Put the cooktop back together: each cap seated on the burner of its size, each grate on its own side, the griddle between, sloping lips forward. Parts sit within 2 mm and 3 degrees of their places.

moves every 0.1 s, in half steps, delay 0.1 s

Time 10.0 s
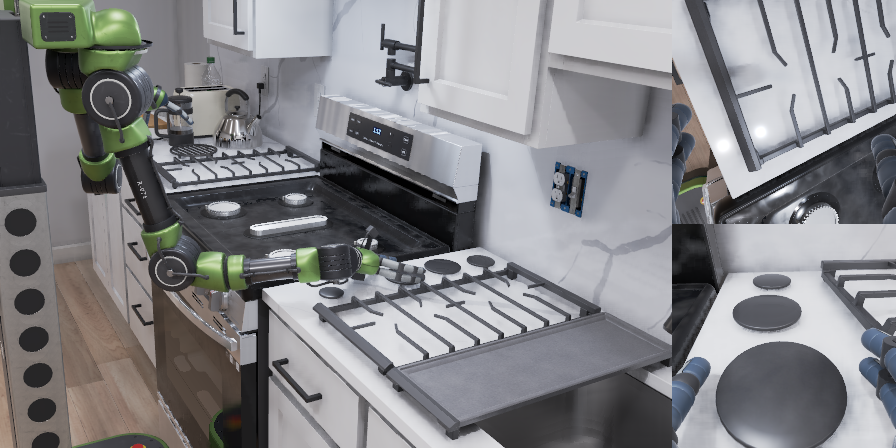C520 R545677666589528537541490409111t500436646i512564647m488564647e417662629 L368638850530589534593465509126t500575645i512426647m488426647e337655768

hold
hold
hold
R499510498t500503500i500497500m500497500
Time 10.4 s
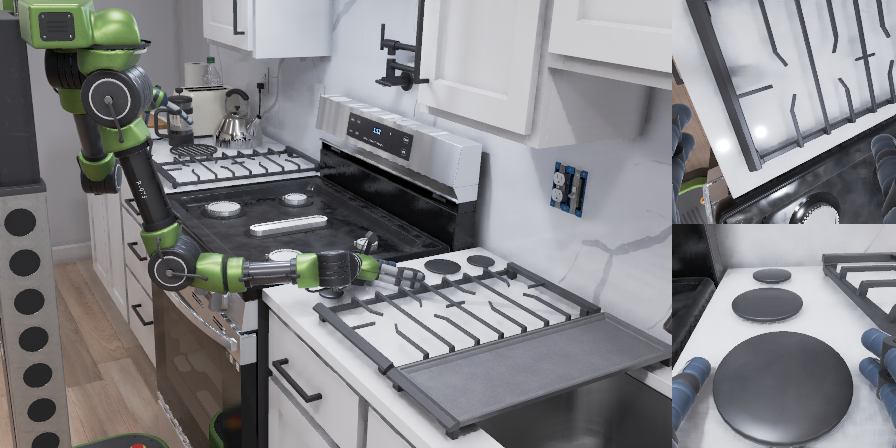C520 R545679666589527537541491409111t500436646i512564647m488564647e417661629 L368638850530589534593465509126t500575645i512426647m488426647e337655768

Rt500511500i500489500m500489500
hold
Rt500512500i500489500m500489500
Rt500512500i500489500m500488500
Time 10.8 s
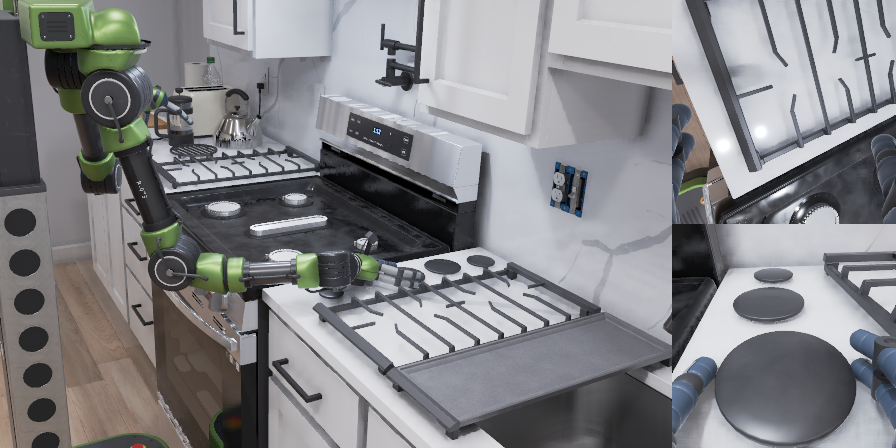C520 R545679666589527538541491409097t500442645i512554647m488557647e417661629 L368638850530589534593465509126t500575645i512426647m488426647e337655768

Rt500512500i500489500m500501500
Rt500504501i500501500m500497501
Rt500509501i500499500m500492501
Rt500514501i500495500m500484501
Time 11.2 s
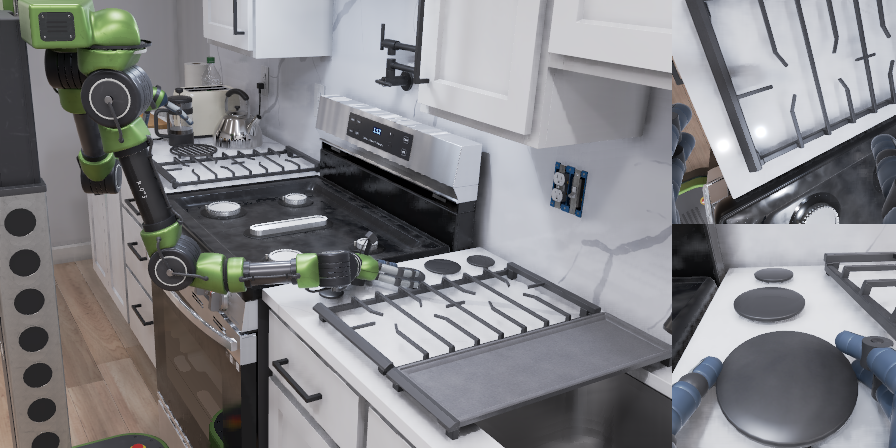C520 R545679666589527538541491409089t500446645i512547647m488557647e417661629 L368638850530589534593465509126t500575645i512426647m488426647e337655768

Rt500516501i500492500
Rt500518500i500491500m500482501
Rt500519499i500493499m500481500
hold
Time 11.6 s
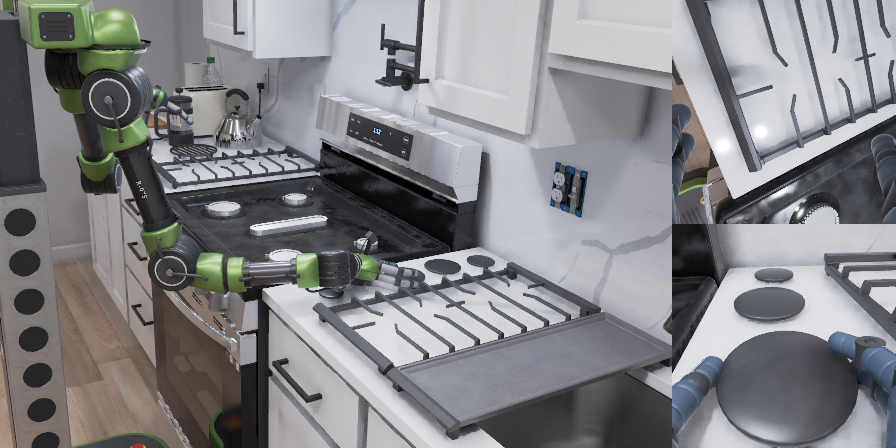C520 R545679666589527538541491409084t500447645i512539647m488556647e417661629 L368638850530589534593465509126t500575645i512426647m488426647e337655768

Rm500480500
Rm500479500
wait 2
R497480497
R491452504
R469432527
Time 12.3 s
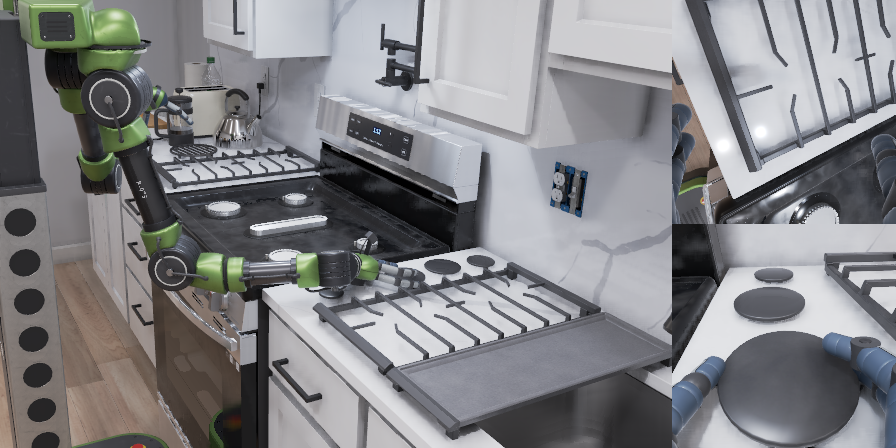C520 R545679666589527537541491409081t500448645i512536646m488557646e417662629 L368638850530589534593465509126t500575645i512426647m488426647e337655768

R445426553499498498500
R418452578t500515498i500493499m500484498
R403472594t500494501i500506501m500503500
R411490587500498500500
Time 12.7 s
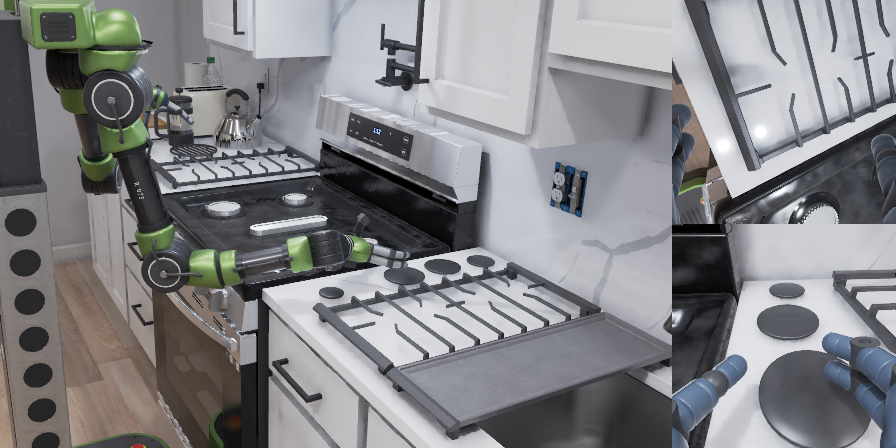C520 R539669673589528537541490410052t500466644i512535646m488536646e411663630 L368637850530589534593465509126t500575645i512426647m488426647e337655768

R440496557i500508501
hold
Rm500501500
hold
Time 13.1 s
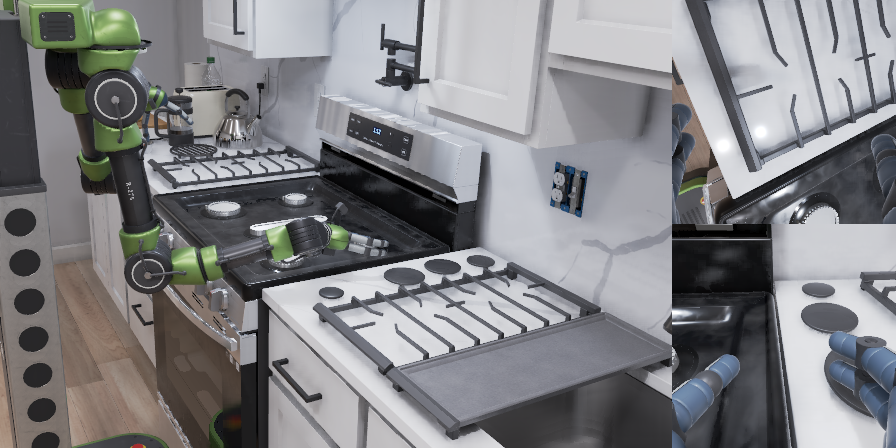C520 R527668684588528538542490410066t500458646i512541647m488541646e402664631 L368638850530589534593465509126t500575645i512426647m488426647e337655768

R499498496500500500500t500498500i500502500m500502500
R508498486t500490500i500510500m500510500
R519498471t500489500i500511500m500511500
R537498450
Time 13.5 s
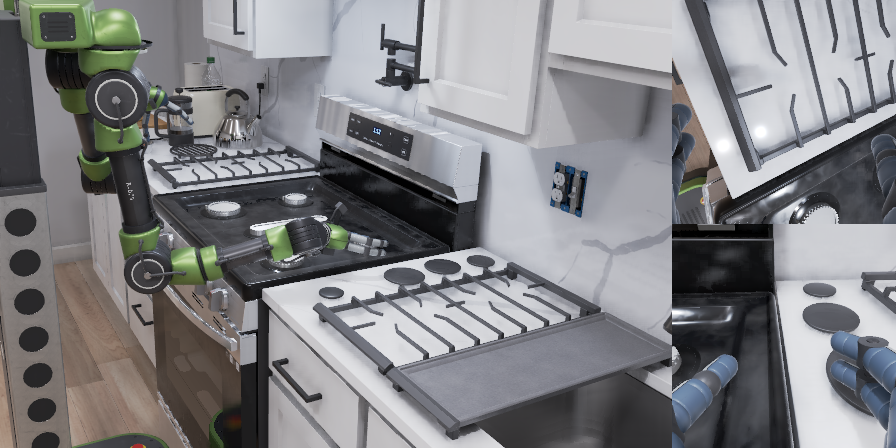C520 R527668684588528538542490410072t500455646i512543647m488544647e402664631 L368638850530589534593465509126t500575645i512426647m488426647e337655768

R551498432
R558498422502502499500
R560496420
R552496429
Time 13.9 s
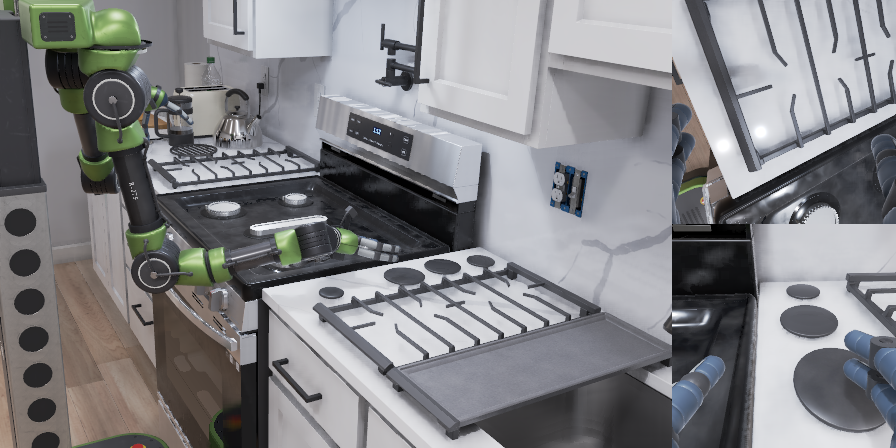C520 R534668675588528538542490410088t500447646i512552647m488552647e407664630 L368638850530589534593465509126t500575645i512426647m488426647e337655768

R542496441
R528498460
R515498477
hold
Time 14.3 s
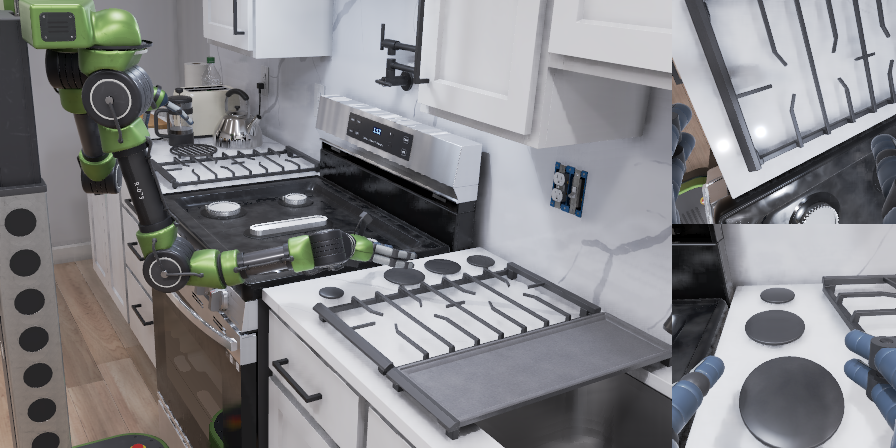C520 R542667665589527537541490409089t500446646i512552647m488552647e414662629 L368638850530589534593465509126t500575645i512426647m488426647e337655768

hold
hold
R507516495497502497500
R512534493494504496500
